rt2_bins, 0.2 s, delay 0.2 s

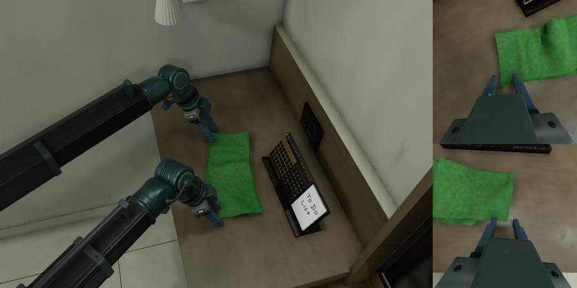R 700 -317 806, 26 -30 -92, -75 -67 0, 36. L 928 -168 810, 17 -40 -90, -91 -40 1, 35. Camera 309 -543 1706, 52 31 -80, 50 -86 0

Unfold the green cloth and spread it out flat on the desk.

0 130 128 131 123 123 128 140 128 128 128 128 128 128 141
